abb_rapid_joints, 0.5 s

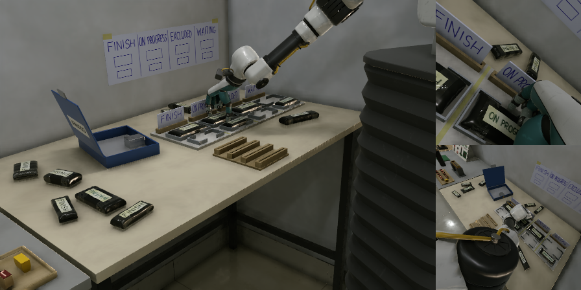R joints -33 61 67 25 -27 80, 208 -738 27, 0 -1 -100, 45 -89 0, 42, tips 14 8 124, 15 85 126, 6 44 72, -10 40 63, -22 39 56. Torso joints 449. Base. Camera 703 575 476, -32 -87 -37, -93 36 -3
MoveAbsJ [-33.0,61.3,67.4,24.9,-27.3,79.6], vmax, fine, tool0;
g_MoveTo 42.0;
Set_thumb [14.4,7.8,124.4];
Set_index [14.7,85.4,125.7];
Set_middle [6.4,44.1,71.6];
Set_ring [-9.7,40.3,63.5];
Set_little [-21.6,39.0,55.6];
Set_torso [449.2];
Set_base [0.0,0.0,0.0];

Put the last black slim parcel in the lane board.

MoveAbsJ [-36.4,63.9,69.3,24.8,-26.8,83.6], vmax, fine, tool0;
g_MoveTo 40.5;
Set_thumb [14.4,8.0,124.5];
Set_index [14.7,84.5,125.7];
Set_middle [6.4,43.6,74.1];
Set_ring [-9.7,40.4,66.3];
Set_little [-20.6,39.0,59.5];
Set_base [0.0,0.2,0.0];
